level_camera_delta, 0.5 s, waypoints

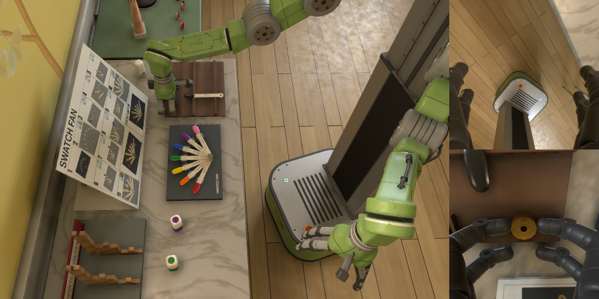R -176 1095 820, 0 100 0, 3 0 -100, 25, tips 18 -20 131, 18 21 131, -18 21 131, -18 -21 131. L 255 884 234, -16 99 -4, -83 -12 55, 126, tips 18 74 147, 18 -74 147, -18 -74 147, -18 74 147. Base. Camera 1898, 1 86 51, 100 -2 0

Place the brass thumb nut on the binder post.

R500500500500500500502t500497500i500500500m500491500r500509500
